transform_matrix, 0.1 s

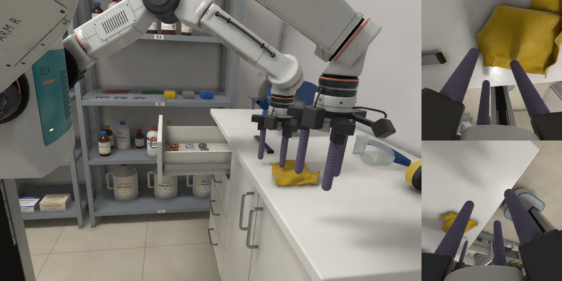R 679 -250 291, 0 0 -100, -24 -97 0, 67. L 705 23 207, 1 0 -100, 11 -99 1, 68. Camera 385 -692 522, 16 93 -34, 99 -15 5
right matrix: 0.970 -0.244 0.003 0.679 -0.244 -0.970 -0.002 -0.250 0.004 0.001 -1.000 0.291; gripper: 0.067
left matrix: 0.994 0.108 0.011 0.705 0.108 -0.994 -0.004 0.023 0.011 0.005 -1.000 0.207; gripper: 0.068

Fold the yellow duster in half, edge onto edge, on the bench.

left matrix: 0.986 0.168 0.010 0.705 0.169 -0.986 -0.011 0.022 0.008 0.012 -1.000 0.202
